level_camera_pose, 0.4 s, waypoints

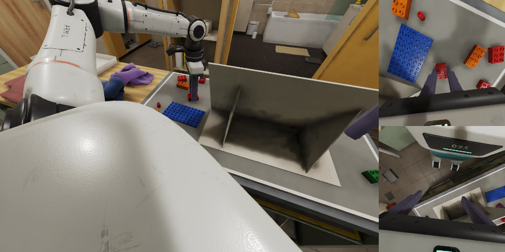R 208 99 32, 0 100 0, -58 0 82, 128. L 17 385 523, 1 100 0, -17 0 99, 31. Base. Head 54 49. Camera 415, 0 75 66, 100 0 0
R552525258500600500442500582128 L504596381501600500483500599031 B500500500 E500500

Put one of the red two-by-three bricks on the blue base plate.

L504596381501600500483500599000 E499500
